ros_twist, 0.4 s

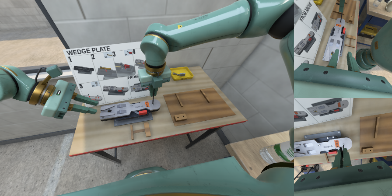R 428 -89 150, 0 0 -100, 11 -99 0, 4. L 380 149 173, 1 -71 -71, -100 -2 0, 26. Base. Head -10 52. Camera 150 -13 480, 61 -11 -79, -17 -98 0

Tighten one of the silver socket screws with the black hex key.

right_twist: {linear: {x: -0.004, y: -0.008, z: -0.009}, angular: {x: 0.00, y: 0.01, z: -1.37}}
right_gripper: {position: 0.000}
left_twist: {linear: {x: 0.000, y: 0.000, z: 0.000}, angular: {x: 0.00, y: 0.00, z: 0.00}}
left_gripper: {position: 0.026}
cmd_vel: {linear: {x: 0.000, y: 0.000}, angular: {z: 0.000}}
head: {pan: 0.00, tilt: 0.00}
